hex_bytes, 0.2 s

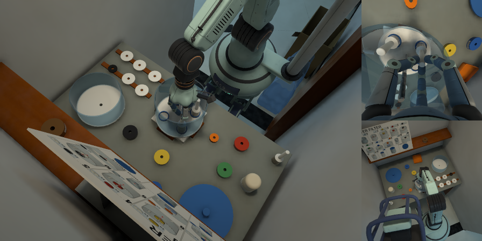R 51 784 387, 2 98 -19, -79 -10 -61, 11, tips 0 -13 147, 12 7 148, -11 7 147. Base. Camera 916, 5 91 42, 100 -6 0

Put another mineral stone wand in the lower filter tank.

800800800800800800D8E8007B47F98428257FA7C08237FA800800800
